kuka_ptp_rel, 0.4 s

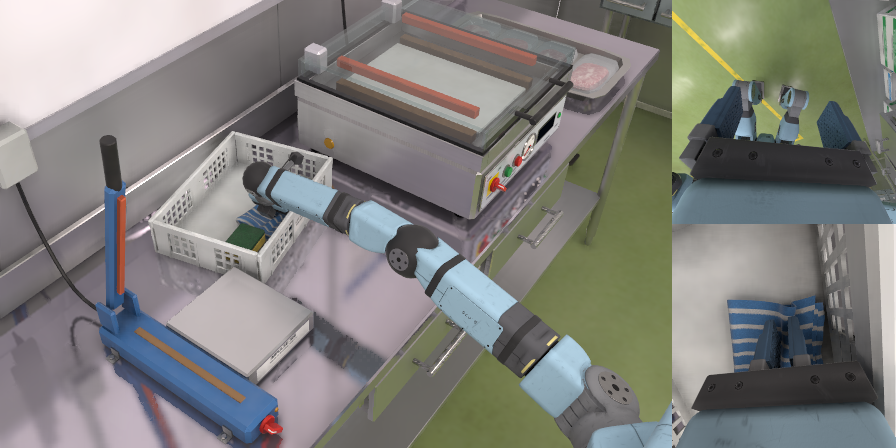R joints -65 130 -5 23 135 -78 84, 520 -977 886, -29 -42 -86, -81 59 -1, 13. L joints 89 9 -65 86 87 -115 76, 575 -14 961, 0 0 -100, 0 -100 0, 94. Torso joints 52. Camera 609 420 2071, -11 -74 -66, -99 15 1

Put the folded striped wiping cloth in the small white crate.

R: PTP_REL {A1 -0.12, A2 0.13, A3 0.31, A4 -1.23, A5 0.00, A6 -0.96, A7 -0.67}
R: GRIP(18.4)
L: PTP_REL {A1 0.00, A2 0.03, A3 0.02, A4 0.06, A5 0.01, A6 0.00, A7 0.03}
